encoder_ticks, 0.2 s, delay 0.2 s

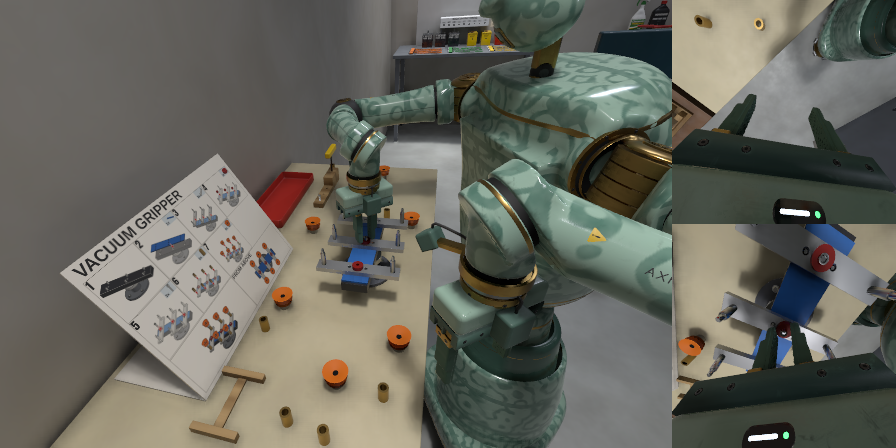R joints 93 20 -83 112 -135 120 127, 404 -34 104, 0 0 -100, -97 -23 0, 19. L joints 117 82 -92 129 145 -124 13, 361 356 182, 0 -1 -100, -98 -22 0, 74. Torso joints 285. Base. Camera 545 597 566, -10 -83 -55, -98 17 -7
3101,2273,1104,3321,507,3410,3495,19,3377,2982,999,3511,3694,638,2198,74,285,0,0,2048

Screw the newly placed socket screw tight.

3100,2273,1103,3322,506,3410,3496,1,3377,2981,1000,3511,3694,638,2198,74,285,0,0,2048
